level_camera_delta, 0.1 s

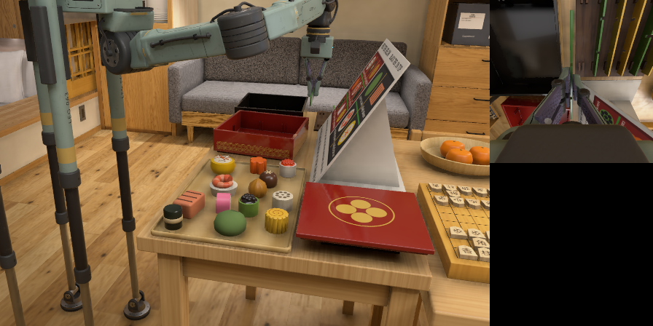R 202 263 1245, 1 100 1, 98 0 -22, 3. Base. Camera 1133, 1 37 93, 100 -2 0

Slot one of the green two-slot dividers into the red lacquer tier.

R476502462499502501497 B500500500
